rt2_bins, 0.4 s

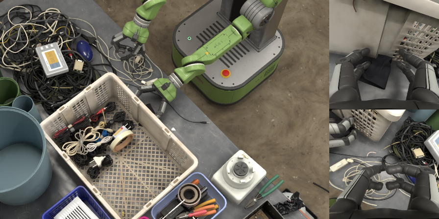R 610 -16 94, 66 9 -74, 49 -81 33, 0, tips 0 0 147, 18 11 108, -18 11 108, -18 -11 108. L 682 169 37, 96 -6 -27, 0 -98 21, 64, tips 18 40 147, 18 -40 147, -18 -41 146, -18 40 147. Camera 1145 805 1795, -28 -30 -91, -75 66 1

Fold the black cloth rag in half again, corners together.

0 128 128 128 128 128 128 255 128 128 128 128 128 128 128 128 128 128 128 128 129 127 127 128 128 128 126 128 128 128 128 128 128 128 128 128 128 128 128
